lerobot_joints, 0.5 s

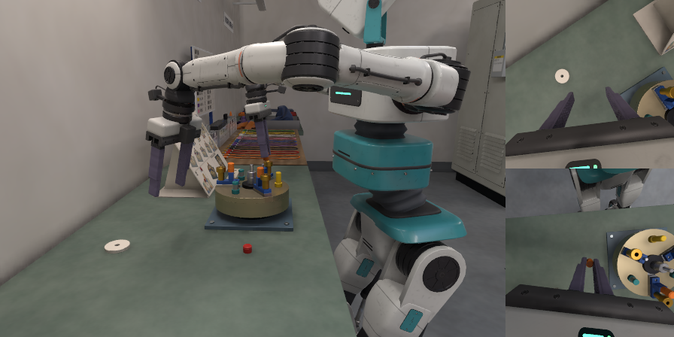R joints 107 61 -100 128 -72 89 -88, 316 -222 962, -15 6 -99, 44 90 -1, 16. L joints 100 21 -101 72 -82 71 13, 604 75 956, 20 -17 -96, -61 -79 1, 78. Torso joints 351. Base. Camera 509 881 1192, -13 -96 -24, -99 14 -1
{"right_j1.pos": 107.0, "right_j2.pos": 60.7, "right_j3.pos": -100.3, "right_j4.pos": 127.5, "right_j5.pos": -71.7, "right_j6.pos": 89.1, "right_j7.pos": -88.2, "right_grip.pos": 13, "left_j1.pos": 100.0, "left_j2.pos": 21.2, "left_j3.pos": -101.1, "left_j4.pos": 72.3, "left_j5.pos": -81.6, "left_j6.pos": 70.6, "left_j7.pos": 12.8, "left_grip.pos": 61, "t1.pos": 351.3, "forward.pos": 0.0, "left.pos": 0.0, "turn_left.pos": 0.0}

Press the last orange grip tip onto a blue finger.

{"right_j1.pos": 107.3, "right_j2.pos": 33.0, "right_j3.pos": -94.2, "right_j4.pos": 112.3, "right_j5.pos": -65.6, "right_j6.pos": 91.0, "right_j7.pos": -99.2, "right_grip.pos": 0, "left_j1.pos": 88.9, "left_j2.pos": 12.8, "left_j3.pos": -102.5, "left_j4.pos": 46.4, "left_j5.pos": -86.8, "left_j6.pos": 57.3, "left_j7.pos": 13.0, "left_grip.pos": 61, "t1.pos": 351.4, "forward.pos": 0.0, "left.pos": 0.0, "turn_left.pos": 0.0}
